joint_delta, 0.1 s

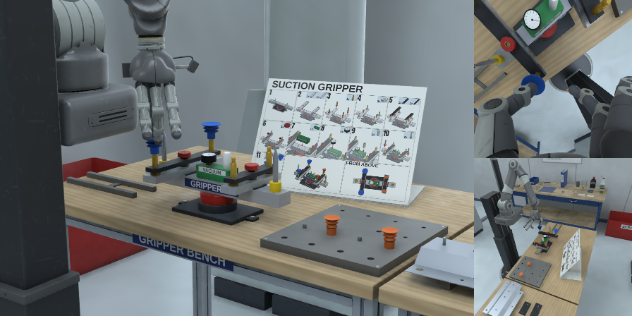R joints -80 31 -73 144 35 44 90, 357 55 205, -3 -5 -100, -67 -74 6, 60, tips 0 -42 174, 30 122 159, 0 41 178, -30 125 157. Torso joints 941. Base. Camera -924 -1084 555, 79 57 -24, 58 -81 -1

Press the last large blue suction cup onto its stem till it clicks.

R512527521490496512508501t500498503i500503497m500501500r500501500 T499
